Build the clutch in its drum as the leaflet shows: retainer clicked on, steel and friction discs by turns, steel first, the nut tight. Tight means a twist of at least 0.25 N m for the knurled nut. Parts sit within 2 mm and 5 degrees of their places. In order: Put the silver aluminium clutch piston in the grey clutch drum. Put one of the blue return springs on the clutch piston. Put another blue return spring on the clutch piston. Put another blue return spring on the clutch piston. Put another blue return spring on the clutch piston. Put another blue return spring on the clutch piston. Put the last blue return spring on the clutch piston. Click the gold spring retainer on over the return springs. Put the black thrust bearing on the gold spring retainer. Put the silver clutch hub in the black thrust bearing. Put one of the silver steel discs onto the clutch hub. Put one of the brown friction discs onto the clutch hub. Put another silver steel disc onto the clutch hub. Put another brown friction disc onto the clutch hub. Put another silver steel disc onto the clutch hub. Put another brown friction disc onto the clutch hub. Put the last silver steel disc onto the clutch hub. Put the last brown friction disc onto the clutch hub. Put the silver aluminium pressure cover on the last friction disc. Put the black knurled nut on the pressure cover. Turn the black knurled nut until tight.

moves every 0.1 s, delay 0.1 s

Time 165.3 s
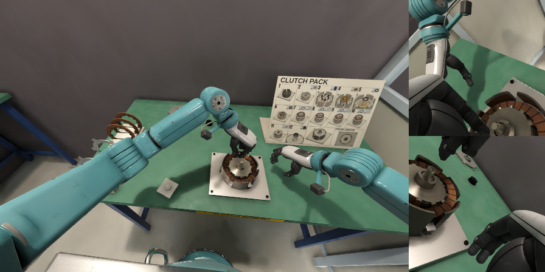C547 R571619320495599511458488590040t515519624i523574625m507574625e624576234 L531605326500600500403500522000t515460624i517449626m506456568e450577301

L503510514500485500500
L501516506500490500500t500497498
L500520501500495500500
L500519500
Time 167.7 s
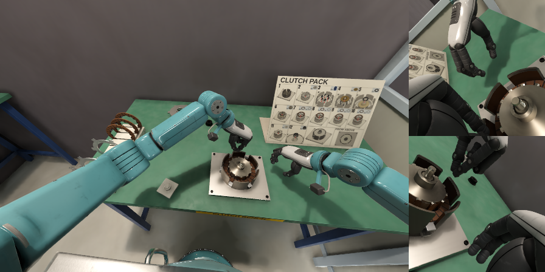C547 R571619320495599511458488590040t515519624i523574625m507574625e624576234 L531610336500600500400500497000t514460624i517448625m506456567e450578300

L456485505496489498500t501512500i499486500m500500506
L448483506495486498500t500508500i499490499m500500504
L446483505495485497500i499495500
L445484505495485497500
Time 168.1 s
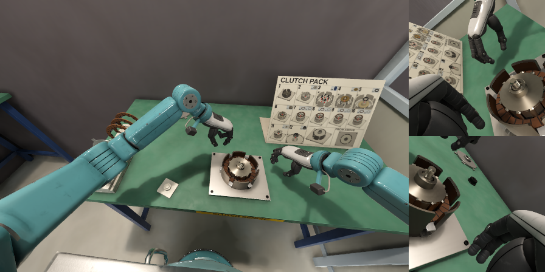C547 R571619320495599511458488590040t515519624i523574625m507574625e624575234 L513604338504600495402503480010t515471624i516435625m506456574e435580299

L445485505495485497500
L445486505494485497500
L444488504494485497500
L443489503495484497500
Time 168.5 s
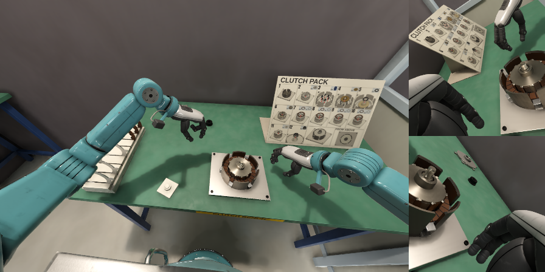C547 R571619320495599511458488590040t515519624i523574625m507574625e624575234 L490597340511599489409505459011t515472624i515434626m506457574e416581294

L443490503495484497500t500499501
L443491502495484497500
L443492502495483497500
L443493501496483496500
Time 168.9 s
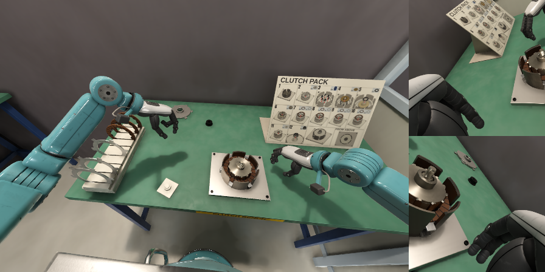C547 R571619320495599511458488590040t515519624i523574625m507574625e624575234 L466593341519597486422506438011t515471625i515434626m506457574e399579285

L443495500496483496500
L443496499495483496500
L442497499495482496500
L442498499496482495500
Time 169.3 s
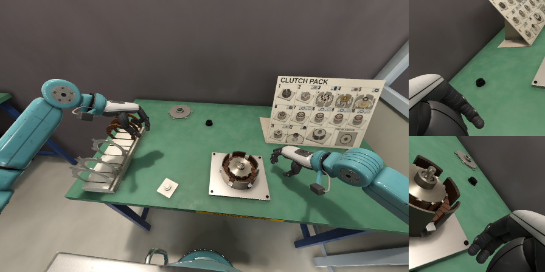C547 R571619320495599511458488590040t515519624i523574625m507574625e625575234 L443591341528595486440506420010t515471625i515434626m506457574e385575273

L442500498496482495500
L442502498496482495500
L443504498495481495500e487493471
L443507498495481495500
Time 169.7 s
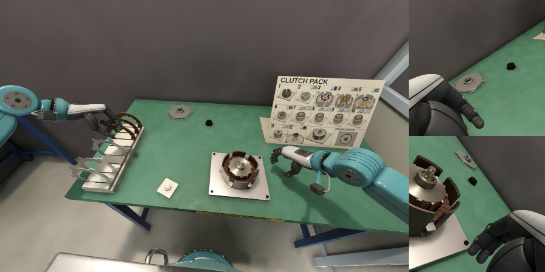C547 R571619320495599511458488590040t515519624i523574625m507574625e625575234 L419591341539591489464505407010t515471625i515434626m506457574e374570259

L444510497496482494500
L450511497497485495500
L462510498497488496500
L477508499498492498500
